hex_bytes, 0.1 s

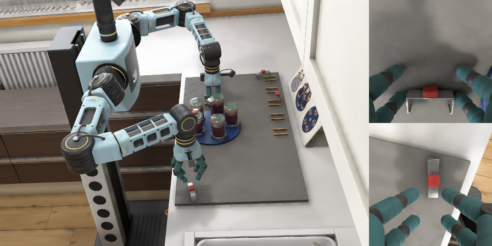R -75 982 1054, 0 100 0, -98 1 -19, 25, tips 19 -21 131, 19 21 131, -19 21 131, -19 -21 131. L 24 1035 1556, 0 100 0, -1 0 -100, 60, tips 18 37 131, 19 -39 131, -19 -38 131, -19 38 131. Base. Camera 1064, -6 59 80, 100 9 0

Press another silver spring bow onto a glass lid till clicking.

800800800800800800C5D8008008008008008008008008008008008008008008008008008008408007EF7FA8008237FA8008207FA8007DB7FA800800800
